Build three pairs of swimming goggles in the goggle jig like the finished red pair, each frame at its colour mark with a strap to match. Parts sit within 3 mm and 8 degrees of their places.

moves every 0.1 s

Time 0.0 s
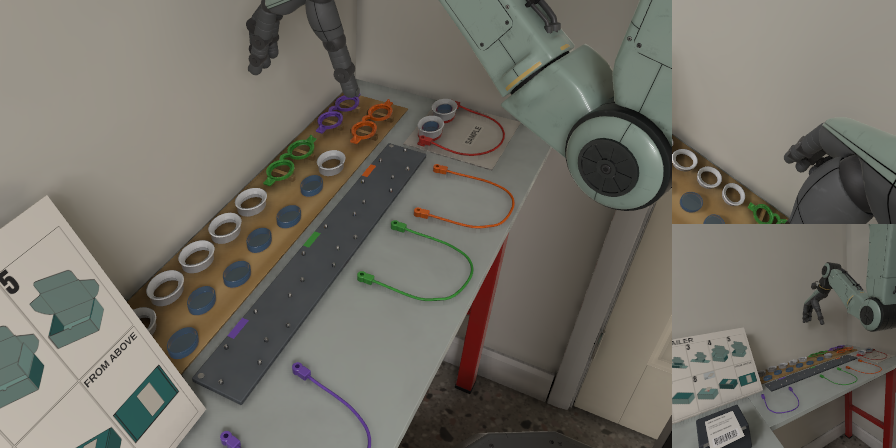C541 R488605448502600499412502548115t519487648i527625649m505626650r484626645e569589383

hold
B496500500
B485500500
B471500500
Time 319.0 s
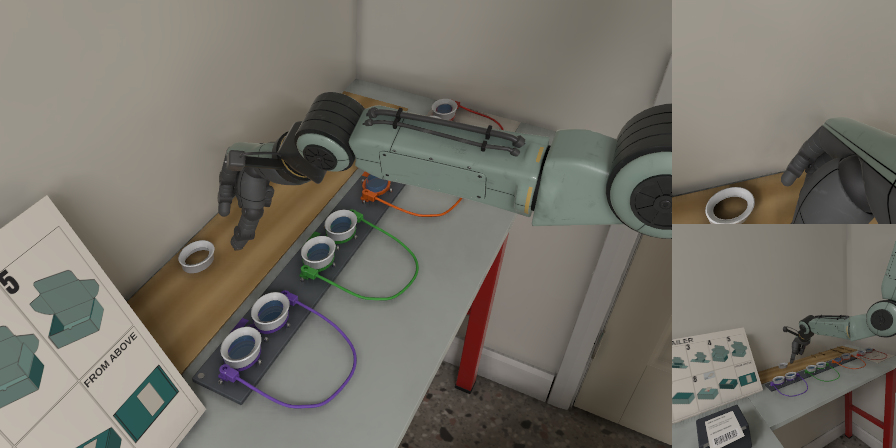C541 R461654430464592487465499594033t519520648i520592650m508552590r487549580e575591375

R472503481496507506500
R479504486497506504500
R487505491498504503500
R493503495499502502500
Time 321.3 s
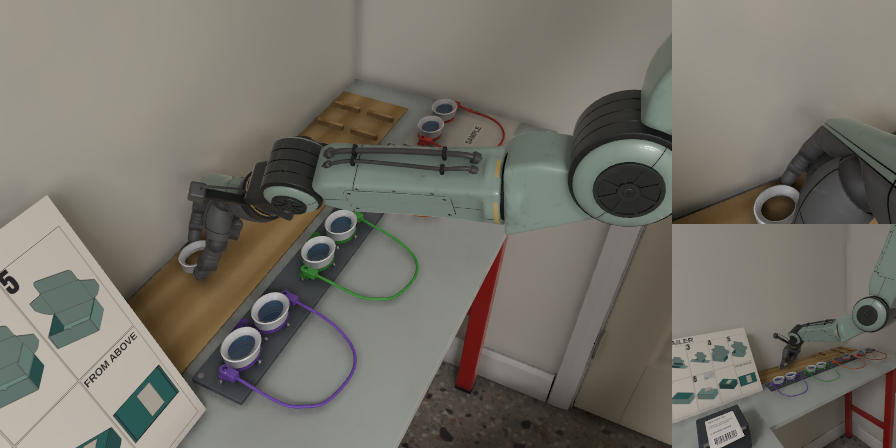C541 R451662425457589486473502596034t519519648i519593650m508552590r487549580e566588376

R500500500
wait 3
Rt500502500i500498500
Rt500505500i500495500
hold
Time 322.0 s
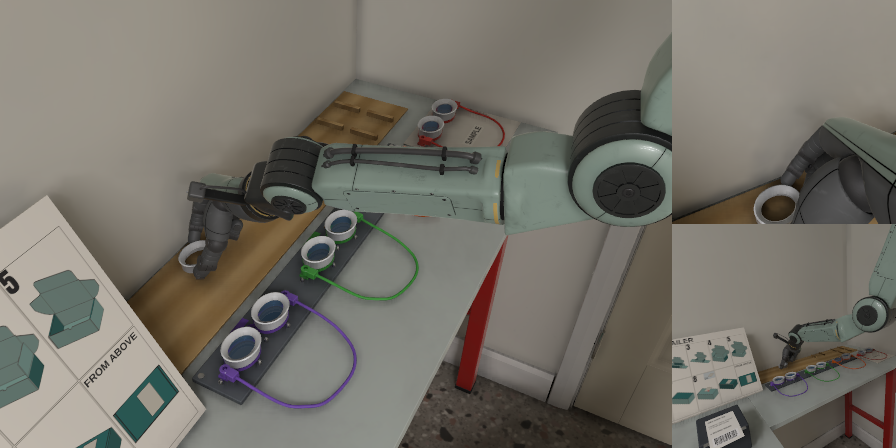C541 R451662425457589486473502596030t520522649i520590650m508552590r487549580e566588376

Rt500505500i500495500
Rt500504500i500495500
Ri500495500
Rt500499500i500498500
Rt500503499i500495499m500500499r500500499
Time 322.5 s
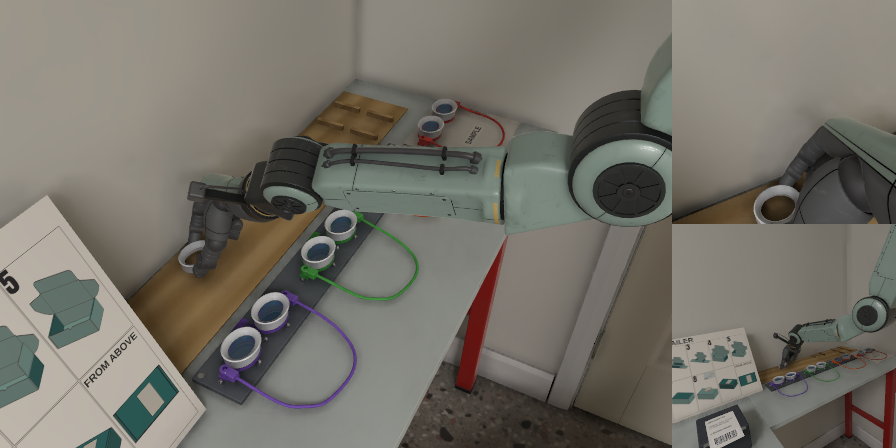C541 R451661425457589486473502596027t520524649i520586650m508552590r487549580e566588376

Rt500508499i501492498m500499496r500500496
Rt500509498i501492498
Rt500510499i501492499m500500496r500500496
Ri501492499m500500496r500500497
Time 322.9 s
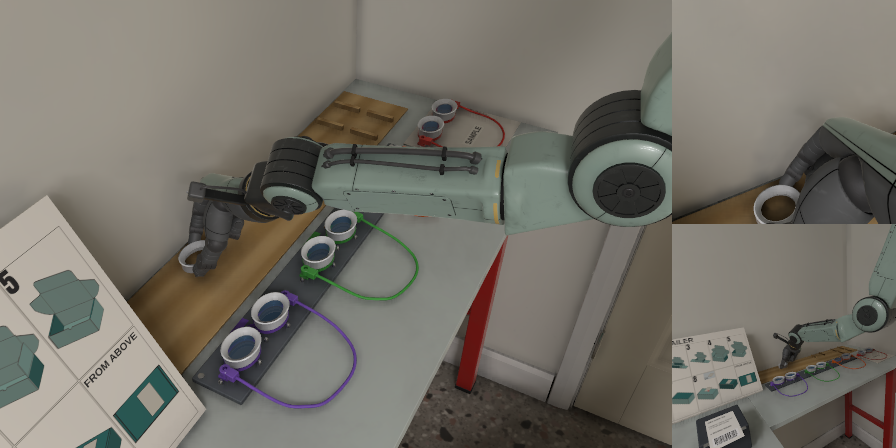C541 R451662425457589486473502596024t520525648i520585650m508552586r487549576e566588376

R500499500m500500496r500500497
Rm500500496r500500497
Rm500500496r500501497
Rt500505499i500494499m500500496r500501497
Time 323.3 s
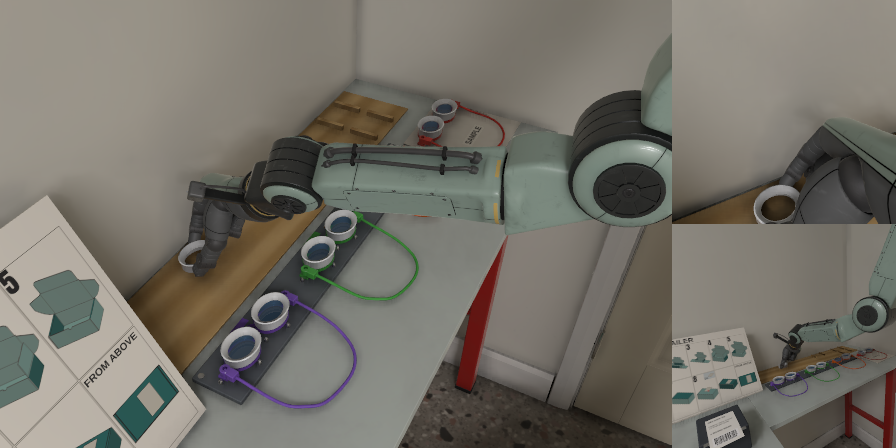C541 R451661425457589486473502596024t520526649i520585650m508552580r487549571e566588376

Rt500503499i500496499m500501498
R500499500m500501500r500501500
R500497499t500505499m500501502
R500494500t501506499i501495499
